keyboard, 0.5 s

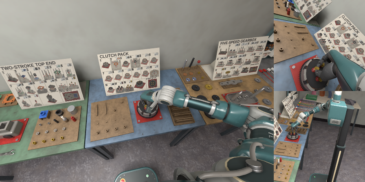R 53 625 360, 1 100 0, -70 1 71, 1, tips 14 34 124, 17 57 125, 7 45 63, -10 43 56, -22 41 51. Base. Head -11 53. Camera 1527, 0 80 60, 100 0 0

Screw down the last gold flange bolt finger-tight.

> d1 r1 w1 i1 e57 x1
